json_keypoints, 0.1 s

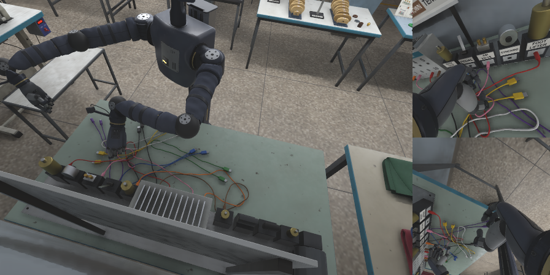R 657 -243 154, -24 91 -34, 9 -33 -94, 10, tips 18 29 107, 18 65 108, 6 43 74, -10 41 66, -22 40 59. L 586 97 77, 18 -17 -97, -68 -74 0, 14, tips 17 -27 106, 17 -67 108, 7 -44 74, -10 -40 66, -22 -39 60. Base. Camera 683 678 862, -46 -34 -82, -65 76 5
{"right": {"points": [684.8, -352.7, 194.7, 655.2, -238.5, 168.2, 657.9, -248.5, 139.6], "thumb": [17.7, 28.6, 106.6], "index": [17.9, 65.0, 107.9], "middle": [6.0, 43.2, 74.2], "ring": [-10.1, 40.5, 65.8], "little": [-21.7, 39.6, 59.4]}, "left": {"points": [563.6, 116.9, 192.7, 574.2, 84.1, 76.5, 597.3, 109.1, 76.5], "thumb": [17.0, -26.5, 106.1], "index": [17.2, -67.0, 107.8], "middle": [6.6, -44.0, 73.7], "ring": [-9.8, -39.9, 66.0], "little": [-21.6, -39.4, 59.8]}, "base": [0.0, 0.0, 0.000]}

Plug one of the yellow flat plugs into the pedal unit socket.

{"right": {"points": [684.5, -352.4, 194.4, 654.8, -238.1, 168.0, 657.5, -248.2, 139.3], "thumb": [17.4, 28.3, 106.1], "index": [17.9, 65.6, 107.9], "middle": [5.9, 43.5, 73.9], "ring": [-10.0, 40.5, 65.9], "little": [-21.6, 39.6, 59.5]}, "left": {"points": [580.5, 77.7, 177.2, 587.6, 43.3, 61.2, 613.0, 65.9, 61.0], "thumb": [17.0, -26.3, 106.3], "index": [17.1, -67.3, 108.0], "middle": [6.6, -44.0, 73.8], "ring": [-9.8, -39.8, 65.9], "little": [-21.4, -39.4, 59.8]}}
